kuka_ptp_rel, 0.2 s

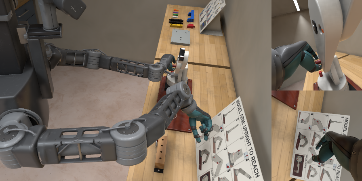R joints 97 16 -105 71 -123 78 -160, 690 -136 180, 6 -70 -71, 89 37 -28, 15, tips 15 26 124, 15 68 125, 6 43 74, -10 40 66. L joints 54 38 -57 79 -19 -85 103, 730 413 173, 56 44 -70, -27 -71 -65, 13, tips 15 -27 124, 15 -67 126, 7 -44 68, -10 -41 61. Torso joints 392. Base. Camera 281 -771 978, 15 77 -63, 99 -17 3

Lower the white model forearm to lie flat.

R: PTP_REL {A1 -0.02, A2 0.00, A3 0.00, A4 0.11, A5 0.00, A6 0.05, A7 0.10}
R: GRIP(15.4)
L: PTP_REL {A1 -2.00, A2 2.85, A3 0.74, A4 4.60, A5 0.35, A6 -1.45, A7 -0.02}
L: GRIP(16.7)
L: SET_middle({middle_x 0.0, middle_y -0.4, middle_z 2.6})
L: SET_ring({ring_x 0.0, ring_y 0.1, ring_z 1.3})
